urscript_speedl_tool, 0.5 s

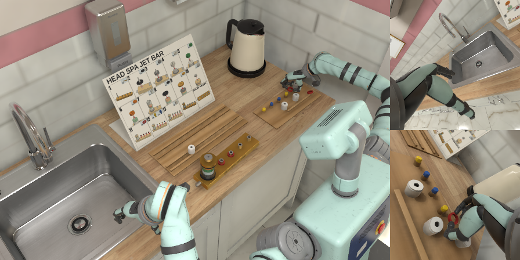R 397 1092 1249, -5 100 2, -90 -5 42, 12, tips 14 20 90, 15 54 91, 5 37 59. L -147 845 471, -1 100 0, 93 1 -38, 81, tips 13 10 103, 18 -89 104, 3 -90 105. Base. Camera 1118, -1 73 68, 100 1 0

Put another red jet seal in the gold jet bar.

speedl(in_tool([0.189, 0.042, -0.068, -0.09, 0.04, -0.25]), a=5) # right
rq_move(221) # right
set_thumb([0.000, 0.000, 0.000]) # right
set_index([0.000, 0.000, 0.000]) # right
set_middle([0.000, 0.000, 0.000]) # right
speedl(in_tool([-0.001, 0.000, 0.000, 0.00, 0.00, 0.00]), a=5) # left
rq_move(0) # left
set_thumb([0.000, 0.000, 0.000]) # left
set_index([0.000, 0.000, 0.000]) # left
set_middle([0.000, 0.000, 0.000]) # left
set_base([0.000, 0.000, 0.000])
